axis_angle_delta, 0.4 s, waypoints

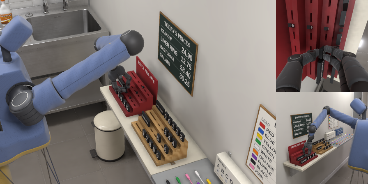R 724 105 93, 41 -3 -91, -91 6 -41, 9, tips 0 -17 177, 15 15 176, -15 14 177. Base. Camera -110 -1680 1449, 38 72 -58, 89 -46 1

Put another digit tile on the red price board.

position: 0.2 0.0 -0.2; rotation: -0.72 -0.69 -0.07 0.2; gripper: 0.7; thumb: 0.0 0.1 -0.1; index: 0.0 0.0 0.0; middle: 0.0 0.0 0.0
base: 0.0 0.0 0.0
